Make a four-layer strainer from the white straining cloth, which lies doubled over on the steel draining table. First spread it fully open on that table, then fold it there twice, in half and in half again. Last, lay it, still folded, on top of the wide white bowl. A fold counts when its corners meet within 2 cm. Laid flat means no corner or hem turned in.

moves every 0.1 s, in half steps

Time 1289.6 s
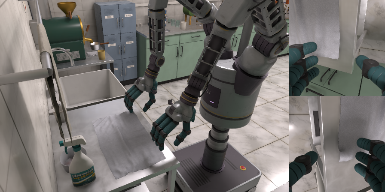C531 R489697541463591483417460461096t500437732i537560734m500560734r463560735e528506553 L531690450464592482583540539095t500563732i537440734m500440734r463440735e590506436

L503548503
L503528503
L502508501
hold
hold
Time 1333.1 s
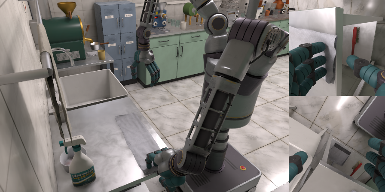C531 R500676606500600500586500449150t500410732i537588735m500588735r463588735e541487631 L519708419475581553534559427050t500539732i537460735m500461735r463461735e586545417

L504498495507498504500t500496500i500506500m500506500r500506500
L503498497509500505500t500495500i500506500r500506500
L504498495509500505500i500506500m500505500r500506500e504530490
L505498494509500505500t500495500i500506499m500506499r500506499
L505500497509500505500i500506499m500506499r500506499
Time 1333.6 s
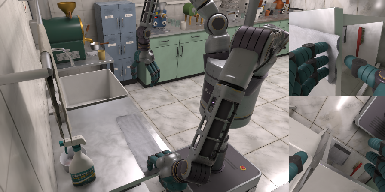C531 R500676606500600500586500449150t500410732i537588735m500588735r463588735e541487631 L519708418472575560532566432037t500533732i537468735m500468735r463468735e588550414

L504500495510498506500t500499500i500502500m500501500r500502500
L504500495512498505500t500496498i500503499m500502499r500503499
L504500495513500506500t500496500i500505500m500504500r500505500
L503498497515500507500
L504500495516500509500i500504500m500504500r500504500
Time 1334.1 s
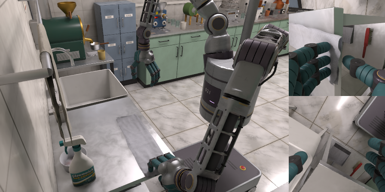C531 R500676606500600500586500449150t500410732i537588735m500588735r463588735e541487631 L520708417469567568528575440028t500528731i537473735m500472734r463472735e592559410

L505500494516498509500t500497501i500505500m500504500r500505500
L504500495516498509500t500496500i500505500m500504500r500505500
L504498498510498506500m500504500r500505500
Li500501499m500501500r500502499
Lt500496499i500503499m500502500r500504499
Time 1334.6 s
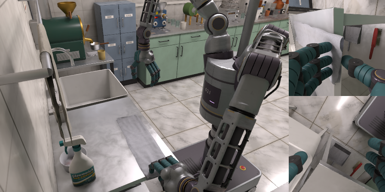C531 R500676606500600500586500449150t500410732i537588735m500588735r463588735e541487631 L520708416466559573525581447020t500525732i537476734m500476734r463476735e595569406

Lt500499500i500501499m500501500r500502499
Lt500497499i500503499m500502499r500503499
Lt500494498i500505499m500504499r500505499
Lt500498500i500503500m500504500r500504500
L501494498t500498501i500504500r500505500
L504492495497500500500t500499502m500504501r500505500
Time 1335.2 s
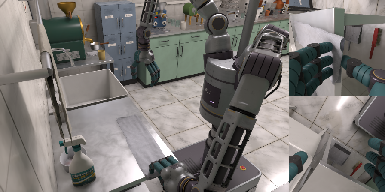C531 R500676606500600500586500449150t500410732i537588735m500588735r463588735e541487631 L520707416465558573525581447014t500520731i537478734m500478735r463478735e596569406

L504488495494500498500t500497501i500505500m500505500r500506500
L504486498493500496500t500496500i500505500m500506499r500506499
L502484501493500496500t500495500m500506499r500506499
L502486501t500495500i500505500m500506500r500506500
Lt500495500i500505500m500505500r500505500
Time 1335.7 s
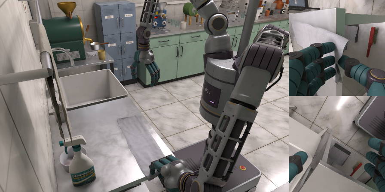C531 R500676606500600500586500449150t500410732i537588735m500588735r463588735e541487631 L520705415466563570527578443002t500516732i537485734m500485735r463486735e595562407

Lt500495500i500505500m500505500r500505500
L502496501500502500500t500494500i500505500m500507499r500506500
L502492501t500497499i500505500m500503499r500505500
L503486500498500499500t500498499i500505500r500505500
L503478500t500495498i500501500m500505498r500502499
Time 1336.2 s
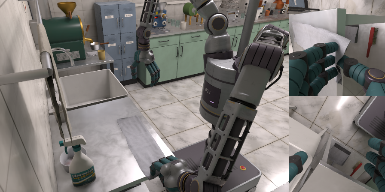C531 R500676606500600500586500449150t500410732i537588735m500588735r463588735e541487631 L521704415467563570527578443001t500514733i537492735m500485736r463493735e595561407

L501470498496500499500t500491497i500501499m500507498r500502499
L500466503t500488495i500502498m500509497r500503498
L499464504494500498500t500487494i500503498r500504498
L499464507494500495500m500510496e484460518
L498460511493502496500t500488495e482452524
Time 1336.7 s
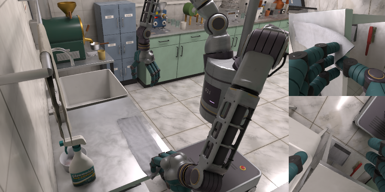C531 R500676606500600500586500449150t500410732i537588735m500588735r463588735e541487631 L520697415468567567529574440000t500512732i537495733m500484736r463497733e595550409

L495464512493502496500e484460521
L499478507
hold
hold
hold
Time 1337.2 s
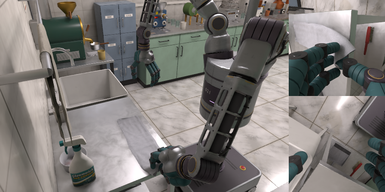C531 R500676606500600500586500449150t500410732i537588735m500588735r463588735e541487631 L520692417469570565530572437000t500512732i537495733m500483736r463498733e593543412

hold
hold
L500494503
hold
hold
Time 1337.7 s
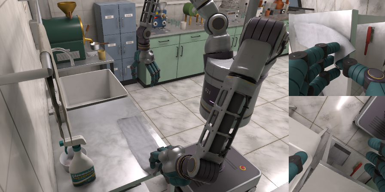C531 R500676606500600500586500449150t500410732i537588735m500588735r463588735e541487631 L519692417469569565529572437000t500511732i537495733m500483736r463498733e593544412

hold
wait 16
L494466519491500495500
L484438539481500491500
L476418556475502489500
R502498504 L479424558474504488500
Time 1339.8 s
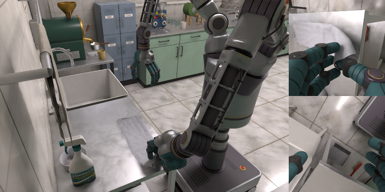C531 R500676606500600500586500449150t500410732i537588735m500588735r463588735e541487631 L516681424473579556533562429000t500511732i537495733m500483736r463498733e592527420

L476428558473504485500e463398598
L473430561473504485500
L471430567472504484500e474414600
L471432573470504482500e488424590
L470438577470504482500e488436587
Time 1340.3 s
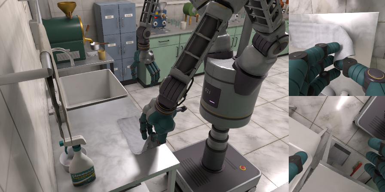C531 R500676606500600500586500449150t500410732i537588735m500588735r463588735e541487631 L509665441484593533538537416000t500511732i537495733m500483736r463498733e589500444

R503496500 L469444576471504485500e482450588
L467452575472504486500e475462590
L468458573473504485500e468474592
L471466573473502485500e460482598
L470472572472502486500
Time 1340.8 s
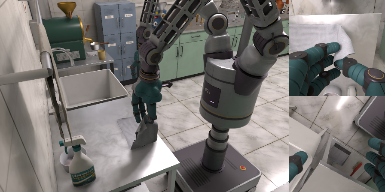C531 R500676606500600500586500449150t500410732i537588735m500588735r463588735e541487631 L502654459495599510540511409000t500511732i537495733m500483736r463498733e585489467

L471482573472504486500
L471494573472504486500
L471510573472502486500
L470522574469502487500
L471530573471502488500
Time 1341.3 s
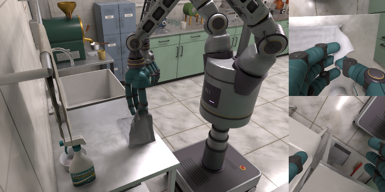C531 R500676606500600500586500449150t500410732i537588735m500588735r463588735e541487631 L494656478507599486538484409000t500511732i537495733m500483736r463498733e571492500

L474534570472502489500
L476542564475504492500e450572618
L476548561478504494500e455578607
L477554557483502496500e460582592
L480556554485502495500e463584579
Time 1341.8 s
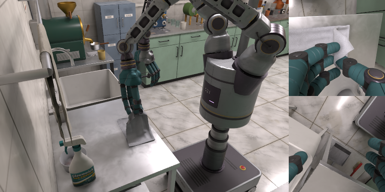C531 R500676606500600500586500449150t500410732i537588735m500588735r463588735e541487631 L487669493514594468535465413000t500511732i537495733m500483736r463498733e560510528

L482558551485504495500e467584569
L482556548487504497500e472582560
L482550545489502498500
L485546542490502499500
L486542538492502501500
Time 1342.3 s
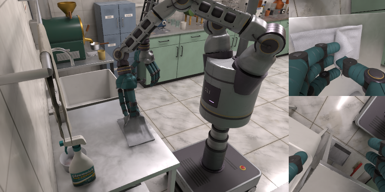C531 R500676606500600500586500449150t500410732i537588735m500588735r463588735e541487630 L482683505518588457531453417000t500511732i537495733m500483736r463498733e553530543

L487540536492502501500
L488536532493502499500
L491532529494502500500
L494520516497502500500
L500506506
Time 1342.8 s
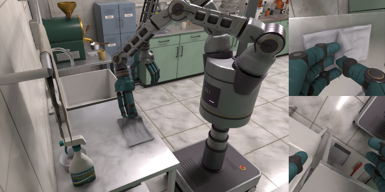C531 R500676606500600500586500449150t500410732i537588735m500588735r463588735e541487630 L480691512519585451530447420000t500511732i537495733m500483736r463498733e551545550

hold
hold
hold
L503496500502500501500
hold
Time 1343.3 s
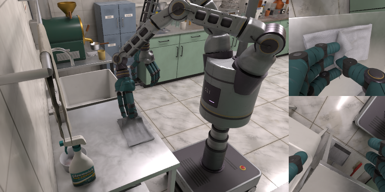C531 R500676606500600500586500449150t500410732i537588735m500588735r463588735e541487630 L480691512518586452530449420000t500511732i537495733m500483736r463498733e551545550

hold
hold
hold
hold
hold
hold
hold
L503496497
hold
hold
L503496500
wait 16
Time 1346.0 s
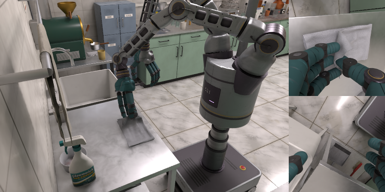C531 R500676606500600500586500449150t500410732i537588735m500588735r463588735e541487630 L480691512518586452530449420000t500511732i537495733m500483736r463498733e551544550

L505480494
L508466488
L509458487
L512462486
L509464487
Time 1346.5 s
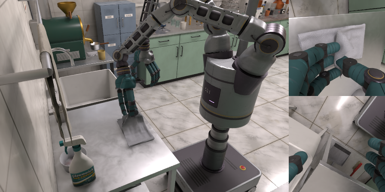C531 R500676606500600500586500449150t500410732i537588735m500588735r463588735e541487630 L481684510518586452530449419000t500511732i537495733m500483736r463498733e552537549

L508466488
L505468488
L506472490
L507480492
hold
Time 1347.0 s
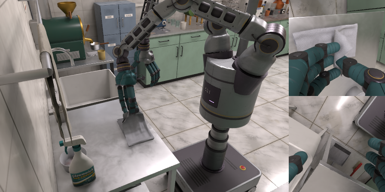C531 R500676606500600500586500449150t500410732i537588735m500588735r463588735e541487630 L482678507518586452530449419000t500511732i537495733m500483736r463498733e554531547

hold
hold
hold
hold
hold
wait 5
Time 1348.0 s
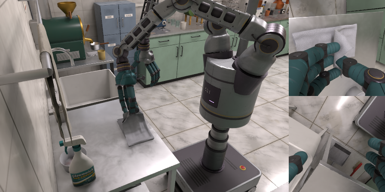C531 R500676606500600500586500449150t500410732i537588735m500588735r463588735e541487630 L482678507518586452530449420000t500511732i537495733m500483736r463498733e554532547

L502496504496500499500
L498496509491500498500
L497496513488500495500
L497496513488500495500
L498498511490500496500
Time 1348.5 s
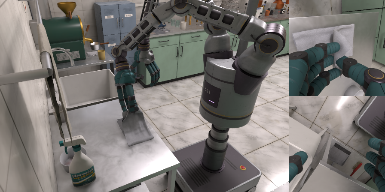C531 R500676606500600500586500449150t500410732i537588735m500588735r463588735e541487630 L481677509521582446529442423000t500511732i537495733m500483736r463498733e553538551

L496498510490500496500
Le497538516
L502498501497500500500
hold
hold
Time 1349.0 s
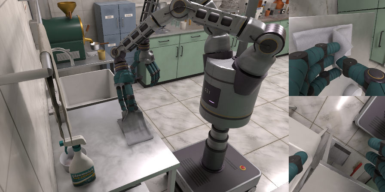C531 R500676606500600500586500449150t500410732i537588735m500588735r463588735e541487630 L480677511522579442528438426000t500511732i537495733m500483736r463498733e553544555

hold
hold
hold
hold
L499512507497500500500
